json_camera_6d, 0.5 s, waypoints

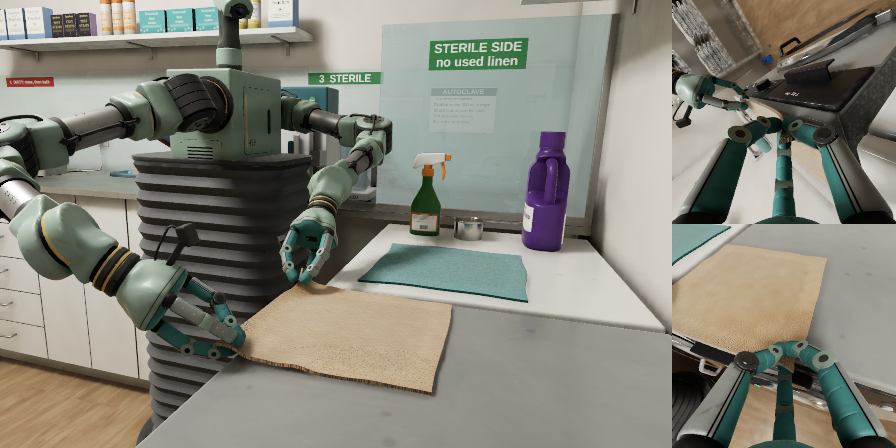R -134 146 601, 84 53 15, -26 61 -75, 0, tips 0 -3 148, 6 5 148, -11 8 148. L -63 94 817, -22 73 -65, 13 68 72, 3, tips 0 6 148, 7 -7 147, -10 -6 148. Camera 1142, 2 -98 -21
{"right": {"position": [-0.134, 0.146, 0.601], "rotation": [0.485, -0.586, -0.649, -0.256, 0.614, -0.747], "gripper": 0.000, "thumb": [0.000, -0.003, 0.148], "index": [0.006, 0.005, 0.148], "middle": [-0.011, 0.008, 0.148]}, "left": {"position": [-0.063, 0.094, 0.817], "rotation": [-0.967, -0.072, 0.243, 0.131, 0.680, 0.722], "gripper": 0.003, "thumb": [0.000, 0.006, 0.148], "index": [0.007, -0.007, 0.147], "middle": [-0.010, -0.006, 0.148]}}

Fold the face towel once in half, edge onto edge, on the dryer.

{"right": {"position": [-0.129, 0.127, 0.595], "rotation": [0.556, -0.436, -0.708, -0.412, 0.596, -0.690], "gripper": 0.031, "thumb": [0.000, 0.022, 0.131], "index": [-0.022, -0.013, 0.124], "middle": [0.019, -0.011, 0.125]}, "left": {"position": [-0.058, 0.080, 0.813], "rotation": [-0.977, -0.173, 0.123, -0.026, 0.674, 0.739], "gripper": 0.028, "thumb": [0.000, -0.019, 0.131], "index": [-0.021, 0.012, 0.124], "middle": [0.019, 0.011, 0.125]}}
